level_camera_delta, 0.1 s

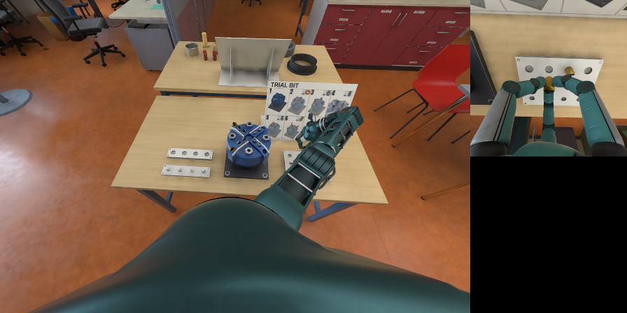R 335 622 435, 0 100 0, 85 0 -53, 14, tips 0 -14 152, 14 8 152, -14 8 152. Camera 713, 0 85 53, 100 0 0

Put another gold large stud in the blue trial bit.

R500479500500500500486t500511495i487493493m513492493
